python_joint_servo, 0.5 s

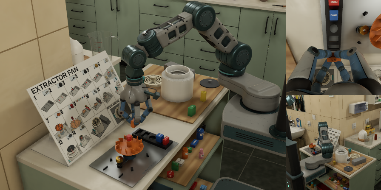R joints 25 -84 38 81 0 61 18, 450 320 70, 0 0 -100, 76 65 0, 18, tips 0 -19 156, 17 0 155, 0 17 156, -21 0 156. Torso joints 523. Base. Camera -175 1287 797, 46 -75 -47, -86 -51 -1
arm.servo_j([0.439, -1.462, 0.662, 1.415, 0.007, 1.064, 0.315])
arm.gripper.move(0.018)
arm.move_thumb(0.000, -0.019, 0.156)
arm.move_index(0.017, 0.000, 0.155)
arm.move_middle(0.000, 0.017, 0.156)
arm.move_ring(-0.021, 0.000, 0.156)
torso.move(0.523)
base.move(0.000, 0.000, 0.000)

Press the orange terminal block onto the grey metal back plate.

arm.servo_j([0.446, -1.487, 0.667, 1.443, 0.007, 1.032, 0.333])
arm.gripper.move(0.003)
arm.move_thumb(-0.001, -0.005, 0.149)
arm.move_index(0.006, -0.004, 0.150)
arm.move_middle(-0.005, 0.002, 0.148)
arm.move_ring(0.002, -0.004, 0.143)
